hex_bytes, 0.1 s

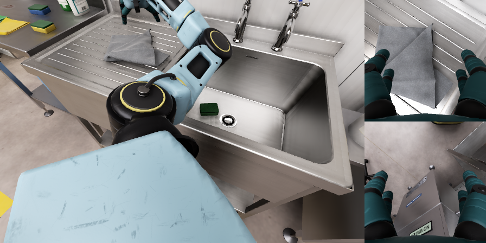R 427 267 -177, 0 100 0, -34 0 94, 112, tips 19 -66 131, 19 66 131, -19 66 131, -19 -66 131. L -159 256 692, -10 79 61, 99 0 16, 110, tips 19 63 131, 19 -63 131, -19 -63 131, -19 63 131. Camera 1301, 0 80 59, 100 0 0

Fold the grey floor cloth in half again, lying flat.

8008008008008008000008008008008008008008008008008008008007F580D80880080080016A8007D680C80084D81A80083F8198007B4819
